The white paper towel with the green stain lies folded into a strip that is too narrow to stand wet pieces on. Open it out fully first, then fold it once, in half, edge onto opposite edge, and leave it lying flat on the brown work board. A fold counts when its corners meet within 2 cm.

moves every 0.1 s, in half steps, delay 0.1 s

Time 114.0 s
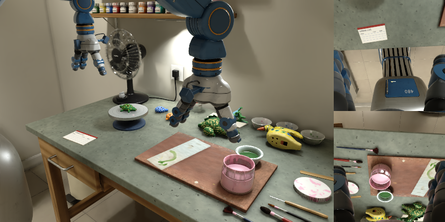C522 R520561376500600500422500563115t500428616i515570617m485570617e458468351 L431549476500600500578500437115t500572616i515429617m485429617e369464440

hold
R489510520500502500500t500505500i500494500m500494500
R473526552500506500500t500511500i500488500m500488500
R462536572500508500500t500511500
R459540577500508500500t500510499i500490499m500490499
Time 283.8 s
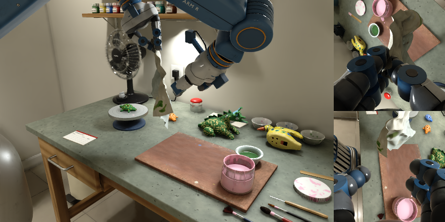C522 R514544397458566562574486565050t500463616i515536617m485535618e466478355 L491524434548586484412547491000t500504616i517492620m483492620e388485445

R485534529499468518500t500504500m500495500
R485532529499468518500t500504500i500495500m500495500
R482530526499468518500t500501500i500499500m500499500
R480530524499470518500t500503499i500497499m500497499
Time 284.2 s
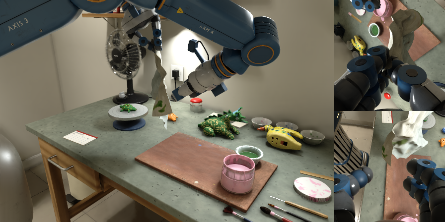C522 R511550403437560550559495580041t500467616i515531617m485531618e473493362 L491525434548586484412547491000t500504616i517492620m483492620e388485445

R478528522500478512500t500500501i499500500m500499500
R477524518501490506500t500503499i500498499m500497499
R473518517500496502500t500505499i500496499m500495499
R470518514t500501500i500500501m500499500
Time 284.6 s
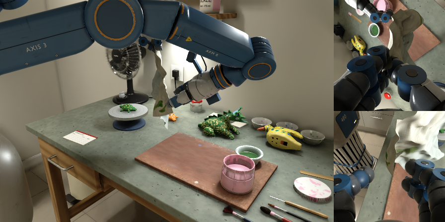C522 R507556408425553539546500589038t500468616i515530617m485529617e476504367 L491525434548586484412547491000t500504616i517492620m483492620e388485445

R472518513500500500500t500502500i500499500m500498500
R476518513t500499501i500501501m500502501
R485510507
hold
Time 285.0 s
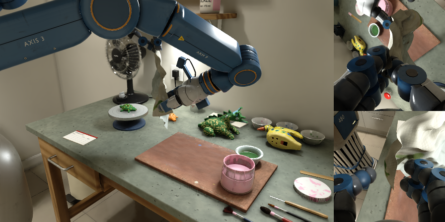C522 R501560411424553538545500589034t500471615i515528617m485527617e474500369 L491524434548586484412547491000t500504616i517492620m483492620e388485445

hold
Rm500501500
R500500500t500503500i500497500m500497500
R500504502t500505500i500495500m500494500
R500510502i500495500
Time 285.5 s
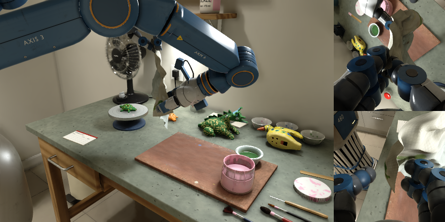C522 R501561411424553538545500589035t500471616i515529617m485528618e474500369 L491524434548586484412547491000t500504616i517492620m483492620e388485445

R500512502t500505500i500495500m500494500
R500512502t500505500i500495500m500494500
Rt500505500i500495500m500494500
R500502500t500505500i500494500m500494500
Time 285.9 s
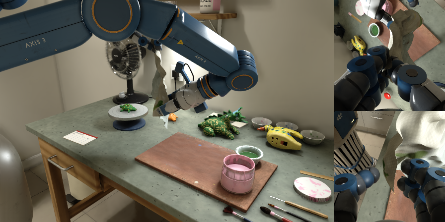C522 R501563412424553538545500589024t500476616i515523618m485522618e475502370 L491524434548586484412547491000t500504616i517492620m483492620e388485445

Rt500505500i500494500m500494500
Rt500505500i500494500m500493500
Rt500505500i500494500m500492502
Rt500505500i500493502m500492501
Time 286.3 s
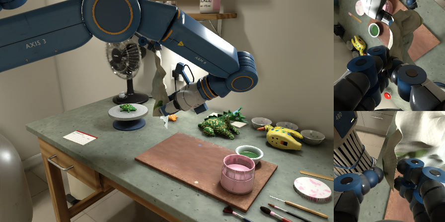C522 R501564412424553538545500589013t500481616i515518618m485516618e475502370 L491524434548586484412547491000t500504616i517492620m483492620e388485445

Rt500505500i500492502m500492500
Rt500505500i500492500m500493498
Rt500506500i500492498
Rt500506500m500496498
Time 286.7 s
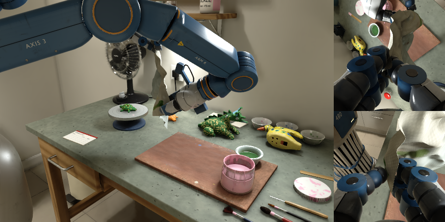C522 R501564412424553538545500589001t500487616i515512621m485509620e475502370 L491524434548586484412547491000t500504616i517492620m483492620e388485445

Rt500506500
Rt500506499
Rt500505499
Rt500503499m500502501
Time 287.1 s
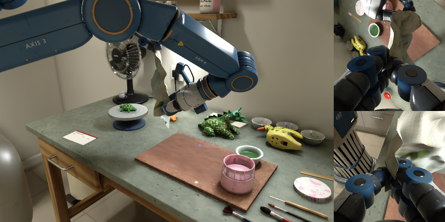C522 R501564412424553538545500589000t500492617i515508619m484507619e475502370 L491524434548586484412547491000t500504616i517492620m483492620e388485445

Rt500502499i500497499
Rt500505498i500499500m501499500
Rt500508495i500496498m501496498
Rt500510494i499493497m501493497
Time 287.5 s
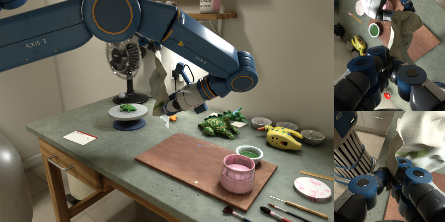C522 R501564412424553538545500589000t500493617i516509620m484509620e475502370 L491524434548586484412547491000t500504616i517492620m483492620e388485445

Rt500510493m500493496
hold
Rt500509494
hold
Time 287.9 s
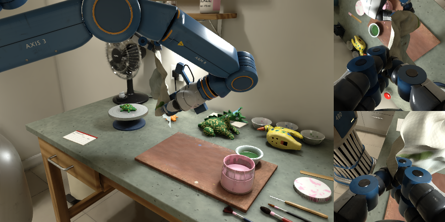C522 R501564412424553538545500589000t500495616i517509620m483508619e475502370 L491524434548586484412547491000t500504616i517492620m483492620e388485445

hold
hold
hold
hold
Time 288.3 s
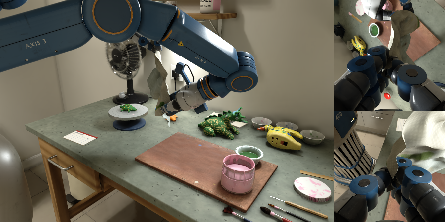C522 R501564412424553538545500589000t500496616i517508620m483508619e475502370 L491524434548586484412547491000t500504616i517492620m483492620e388485445

hold
hold
hold
hold
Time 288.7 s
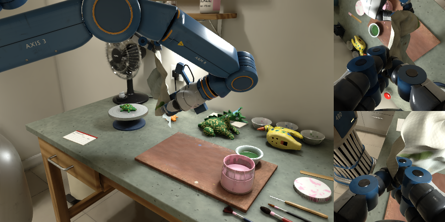C522 R501564412424553538545500589000t500496616i517508620m483508619e475502370 L491524434548586484412547491000t500504616i517492620m483492620e388485445

hold
hold
hold
hold
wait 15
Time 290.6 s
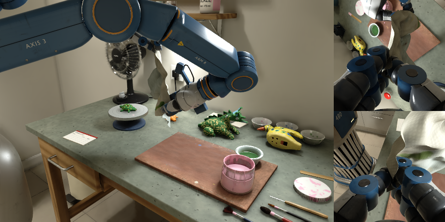C522 R501564412424553538545500589000t500496616i517508620m483508619e475502370 L491524434548586484412547491000t500504616i517492620m483492620e388485445

hold
hold
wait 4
R509494494496502489500 L496508501492494501500
R519492491492506477500 L490516502484486503500
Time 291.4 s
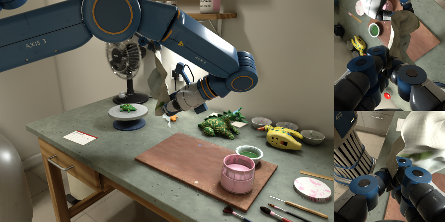C522 R501564412425554538545500589000t500496616i517508620m483508619e475502370 L491525434548586484412547490000t500504616i517492620m483492620e388485445

R523490490489508474500 L487520504482484503500
R523490490489506474500 L489518504484484503500
R523490490489506474500 L489520504483484505500
R522490488489506474500 L490520502483484505500
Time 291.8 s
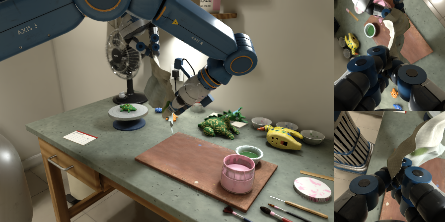C522 R506562410439570537549497587000t500496616i517508620m483508619e472494369 L488529435548585479413542473000t500504616i517492620m483492620e385486449

R522490488489506474500 L489520504482484503500
R522490488489506474500e475462509 L489518504482484503500
R523490490489506474500 L488520502482484503500
R521490492487506474500 L488522502482484503500
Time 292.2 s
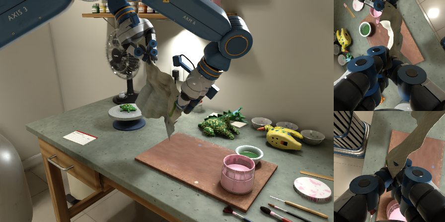C522 R511560407456584533553494585000t500496616i517508620m483507619e467485370 L486534436548583473416535457000t500504616i517492620m483492620e383487453

R517488493487508474500 L491524504482484501500e484514525
R513488496487508474500 L490526502481486497500
R512488498487508474500 L490528502481486495500
R510486500485508474500 L492526501480486493500
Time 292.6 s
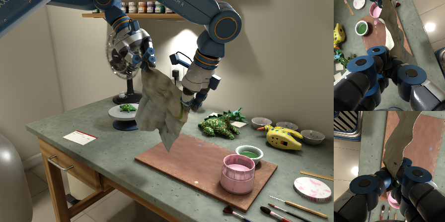C522 R515558406475593526556492582000t500496616i517508620m483507619e461477371 L484539436552579467422528444000t500504616i517492620m483492620e380489458

R510486498485508474500 L492528501480486493500
R510488498487508474500 L492528501481486495500
R510486498487510476500 L492530501481488495500
R510486500486510476500 L492530501481488495500
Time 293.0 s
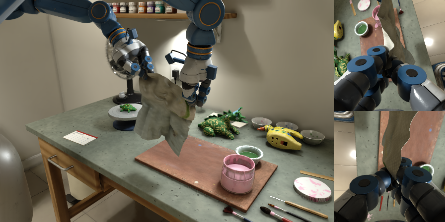C522 R517555406496598517559489580000t500496616i517509620m483507619e454470373 L483546437559572462430522432000t500504616i517492620m483492620e375492463

R510488500485508474500 L492530501481486495500
R508488501486506476500 L492526501483486495500
R506492499491504485500 L494516499489492496500
L498504498496498499500
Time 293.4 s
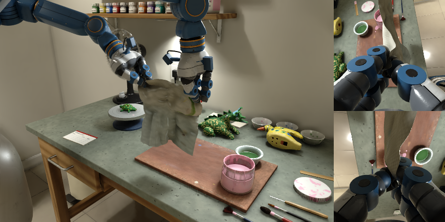C522 R519552406513599507562486578000t500496615i517509620m483507619e447466376 L481552437565564459438514423000t500504616i517492620m483492620e372497468

hold
hold
hold
hold
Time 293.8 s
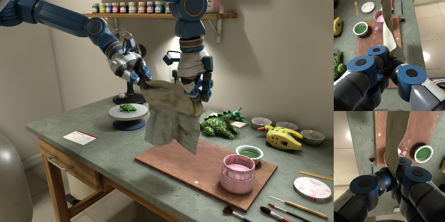C522 R520552406514599506562486577000t500496615i517509620m483507619e446465377 L481552437565564459438514423000t500504616i517492620m483492620e371498468

hold
hold
hold
R500498498497502494500 L498500500
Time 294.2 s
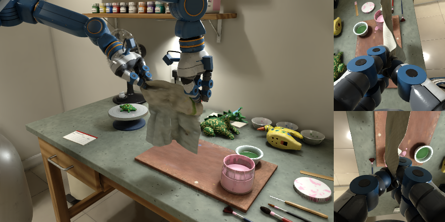C522 R520552406514599506562486577000t500496615i517509620m483507619e446466377 L481552437565564459438514423000t500504616i517492620m483492620e371498468

R500498498492502489500
R500500498490502488500
R502500498490502488500 L498500500
R502500498490502488500 L498500500
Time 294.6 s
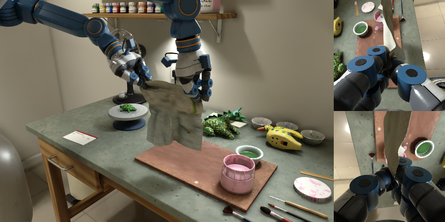C522 R520552406522598501562486577000t500496615i517509620m483507619e444465379 L481552437565564459438514423000t500504616i517492620m483492620e371498469

R500500498490502488500 L498498500
R502498498490504488500 L496498503
R502498498492504487500
R500500498495502493500
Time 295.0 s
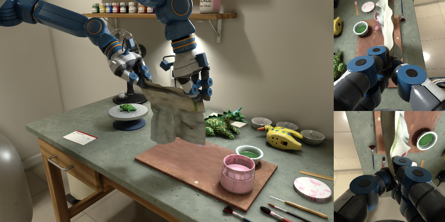C522 R520552405530595493562486577000t500496615i517509620m483507619e440465384 L480552438565564459438514423000t500504616i517492620m483492620e371498469

hold
hold
hold
hold
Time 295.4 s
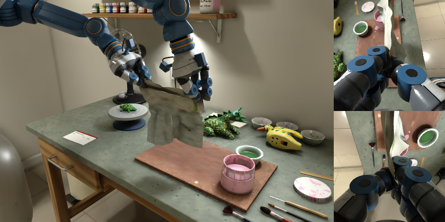C522 R520552405532594491562486577000t500496615i517509620m483507619e439465386 L481552437565564459438514423000t500504616i517492620m483492620e371498469

hold
hold
L498500500
hold
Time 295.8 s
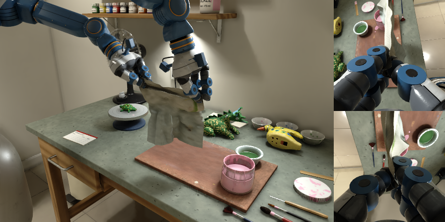C522 R520552405532594491562486577000t500496615i517509620m483507619e439465386 L481552438565564459438514423000t500504616i517492620m483492620e371498469

L498498500
hold
hold
hold
hold
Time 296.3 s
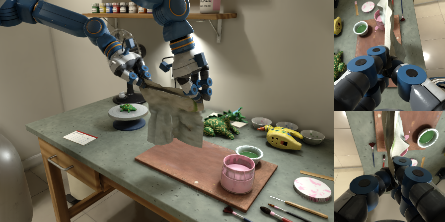C522 R520552405532594491562486577000t500496615i517509620m483507619e439465386 L480552438565564459438514423000t500504616i517492620m483492620e371498469

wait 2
R500502500 L498502500
R500520498 L498520498498500502500
R498540498499498504500 L495540497
R497550496497498507500 L496550499496500503500
R498550498499500504500 L498550498496500503500
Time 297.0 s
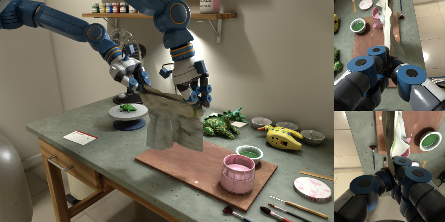C522 R520558405530595491562488578000t500496615i517509620m483507619e440467387 L480558437564564458437512423000t500504616i517492620m483492620e371500469

R498546500499500504500 L498546500496500503500
R501542506499500504500 L501542506496500503500
R511536516 L511536516
R521530527 L521530527
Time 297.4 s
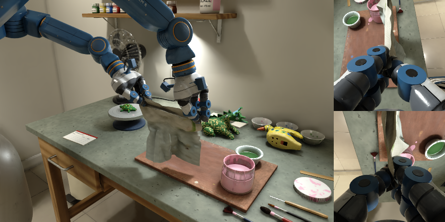C522 R520568406527596489563491577000t500496615i517509620m483507619e444472390 L480568438563564456437508423000t500504616i517492620m483492620e373507471

R526524532 L526524534
R529522535 L529522535
R529520535500500500500 L529522535e519548492
R529522535 L529522535
